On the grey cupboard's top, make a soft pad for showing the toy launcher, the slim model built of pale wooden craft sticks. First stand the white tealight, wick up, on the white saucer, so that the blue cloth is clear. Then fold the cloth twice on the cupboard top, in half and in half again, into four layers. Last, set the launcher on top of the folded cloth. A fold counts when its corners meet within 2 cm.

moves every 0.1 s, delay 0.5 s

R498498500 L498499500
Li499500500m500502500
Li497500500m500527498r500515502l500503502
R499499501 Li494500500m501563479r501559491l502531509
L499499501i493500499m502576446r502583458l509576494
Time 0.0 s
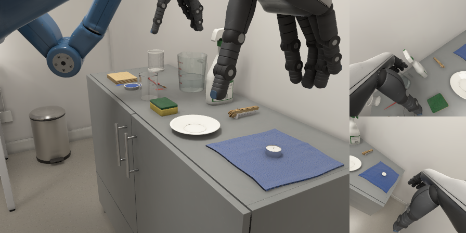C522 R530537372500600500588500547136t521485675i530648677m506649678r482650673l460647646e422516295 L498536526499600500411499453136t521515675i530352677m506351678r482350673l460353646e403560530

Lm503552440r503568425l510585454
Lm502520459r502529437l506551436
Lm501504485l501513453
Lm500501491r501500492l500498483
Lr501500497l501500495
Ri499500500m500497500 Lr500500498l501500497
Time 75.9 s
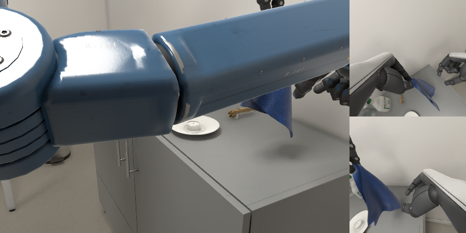C522 R566553411476569568594500534018t521539677i523593678m507562606r486557594l470556585e451520308 L551516445505599487408500461000t522445678i524424679m509436589r486440579l469440572e453464535

R499498501500500501500
Rm499499500
Ri500501500m498499500
hold
Ri500501500
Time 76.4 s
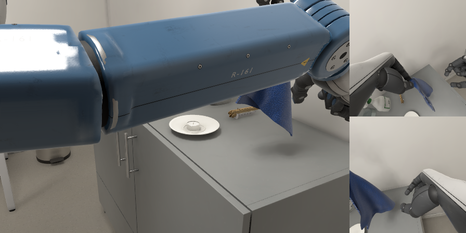C522 R564554405491567574599499513018t521539677i525593678m505562606r486557594l470556585e442519303 L550516445505599487408500461000t522445678i524424679m509436589r486440579l469440572e453464535

Ri500501500m498500500
Ri500501500
Ri500501500
Ri500501500m498500500
R498498500i501501500
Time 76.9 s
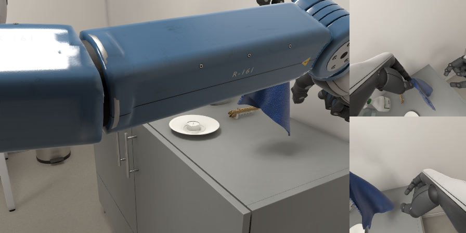C522 R564554405490567574599500513017t521539677i527593678m504562606r486557594l470556585e442518303 L550516445505599487408500461000t522445678i524424679m509436589r486440579l469440572e453464535

Rm498500500 Le501499496
hold
hold
hold
hold
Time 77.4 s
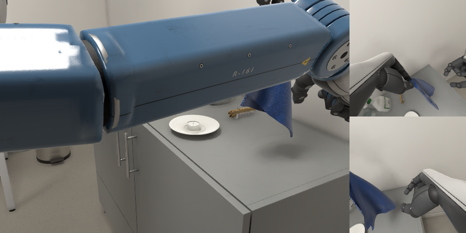C522 R564554405490567574599500513018t521539677i529593678m502561605r486557594l470556585e442518303 L551516445505599487408500461000t522445678i524424679m509436589r486440579l469440572e453464535

hold
Rr499500500
hold
Rm499501500
hold
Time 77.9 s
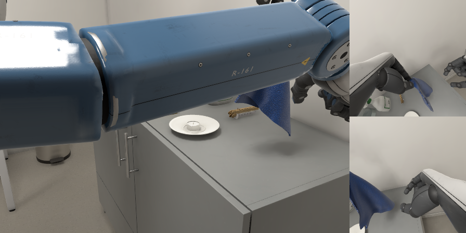C522 R564554405490567574599500513018t521539677i530594678m501561605r486557594l470556585e442518303 L550516445505599487408500461000t522445678i524424679m509436589r486440579l469440572e453463535

hold
hold
hold
hold
hold
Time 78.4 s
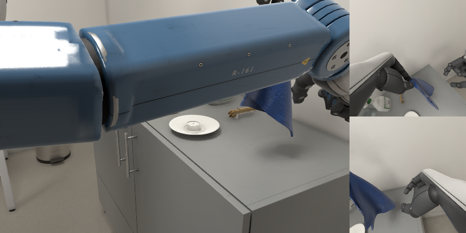C522 R564554405490567574599500513018t521539677i530594678m501561605r485557594l470556585e442518303 L550516445505599487408500461000t522445678i524424679m509436589r486440579l469440572e453463535

hold
hold
hold
hold
hold
